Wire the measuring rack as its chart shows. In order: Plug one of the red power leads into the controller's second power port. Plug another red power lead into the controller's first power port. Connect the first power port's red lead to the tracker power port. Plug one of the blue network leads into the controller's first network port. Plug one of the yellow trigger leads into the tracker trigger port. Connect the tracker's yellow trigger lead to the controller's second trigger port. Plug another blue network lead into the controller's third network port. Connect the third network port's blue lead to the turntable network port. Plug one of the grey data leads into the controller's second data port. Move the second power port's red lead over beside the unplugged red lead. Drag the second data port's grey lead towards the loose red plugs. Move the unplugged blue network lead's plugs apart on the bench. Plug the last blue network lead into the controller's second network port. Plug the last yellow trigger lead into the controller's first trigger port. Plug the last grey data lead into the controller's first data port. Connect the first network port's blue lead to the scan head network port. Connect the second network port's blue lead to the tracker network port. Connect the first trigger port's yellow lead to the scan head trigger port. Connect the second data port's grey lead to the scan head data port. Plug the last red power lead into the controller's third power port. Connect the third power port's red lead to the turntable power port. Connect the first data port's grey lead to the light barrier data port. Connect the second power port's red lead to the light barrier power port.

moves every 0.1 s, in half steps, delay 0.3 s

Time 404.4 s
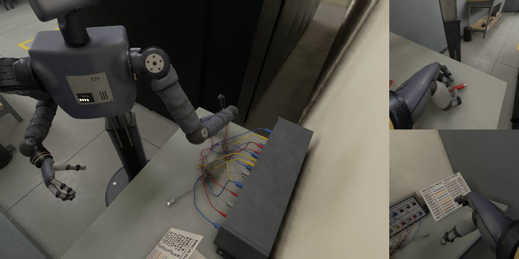C550 R396683338589546498508480402096t515488623i521606624m504606625r487607622l472604602e333672440 L519741464481587546593500537011t517472606i517434608m507456574r490460566l478461559e506675391

L501500502
Lt500496500i500505500
hold
Lt500496500i500505500
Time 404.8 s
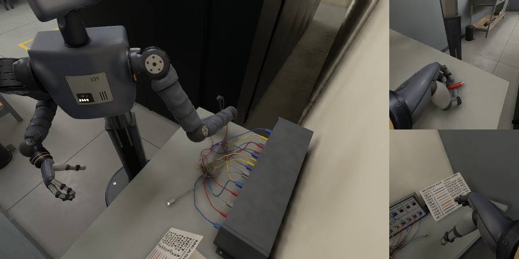C550 R396683338589546498508480402096t515488623i521606624m504606625r487607622l472604602e333672440 L518744465480587546592500539011t517472606i517434608m507456574r490460566l478461559e507676394

Li501505500
Lt500498500i500505500
Lt500498500i500505500
Lt500497500i500505500
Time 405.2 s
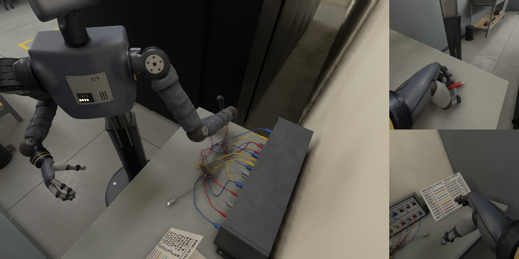C550 R396683338589546498508480402096t515488623i521606624m504606625r487607622l472604602e333672440 L518744465481587546592500539005t517468607i518439608m507456574r490460566l478461559e507676394

Lt501492496i502509495m500500499r500500499l501500499
Lt503483489i504517488m500500497r500500497l501500497
Lt504475483i506523482
Lt503476484m500500497r500500497l501500497
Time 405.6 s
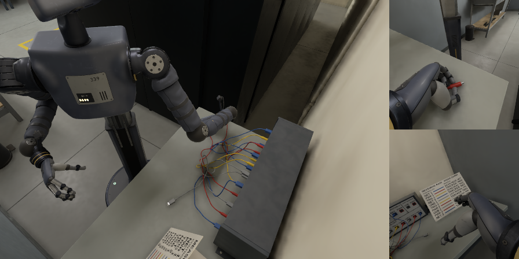C550 R396683338589546498508480402096t515488623i521606624m504606625r487607622l472604602e333672440 L518744465481587546592500539002t517466607i518443608m507456574r490460566l478461559e507676394

Lt503478485i505521484m500500497r500500497l501499497
Lt502481488i504519487m500500497
Lt501486492i503515491m500500497r500500497l500500498
Lt501489494i502513493m500500497r500499497l500500498
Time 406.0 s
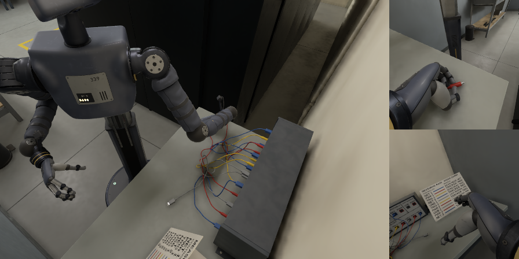C550 R396683338589546498508480402096t515488623i521606624m504606625r487607622l472604602e333672440 L518744465481587546592500539000t518465606i519444608m507456571r490460563l479461557e507676394

L502486499500502500500i502513492m500500497l500500498
L505460494500506500500t501488493m500500497r500499497l500499498
L518442481501518502500
L534436465503536500500m500499498r500499498l500499499
